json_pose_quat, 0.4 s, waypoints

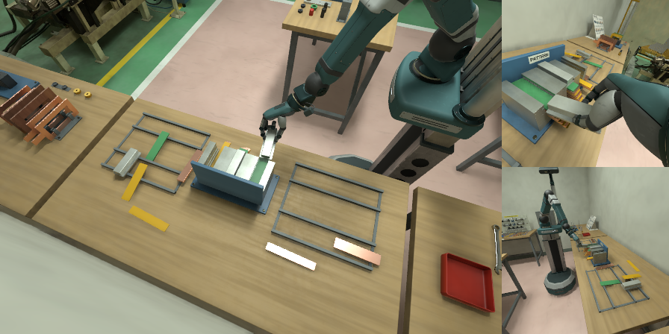R 496 399 138, -6 44 -90, 99 16 1, 15, tips 15 26 124, 15 67 125, 7 45 63. Base. Camera 344 910 842, 21 -46 -87, -92 -40 -1
{"arm": {"position": [0.496, 0.399, 0.138], "rotation": [0.169, -0.630, -0.742, -0.152], "gripper": 0.015, "thumb": [0.015, 0.026, 0.124], "index": [0.015, 0.067, 0.125], "middle": [0.007, 0.045, 0.063]}, "base": [0.000, 0.000, 0.000]}

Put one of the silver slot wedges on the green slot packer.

{"arm": {"position": [0.497, 0.394, 0.124], "rotation": [0.167, -0.630, -0.743, -0.150], "gripper": 0.001, "thumb": [0.018, 0.049, 0.117], "index": [0.018, 0.046, 0.118]}}
